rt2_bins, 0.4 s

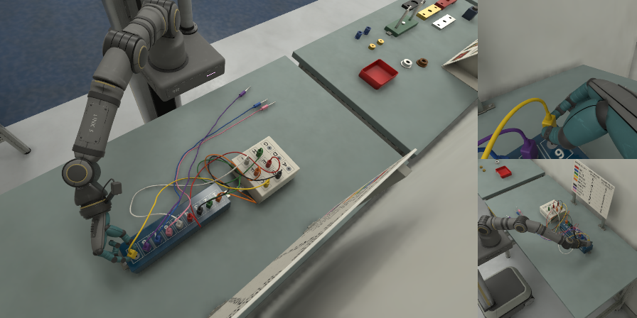R 609 -428 95, 66 38 -65, 54 -84 5, 5, tips 12 27 104, 13 52 105, 5 38 53. Base. Camera 804 -329 747, -33 36 -87, 62 78 10

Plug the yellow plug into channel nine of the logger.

0 128 128 128 128 128 128 255 128 128 128 128 128 128 128 128 128 128 128 128
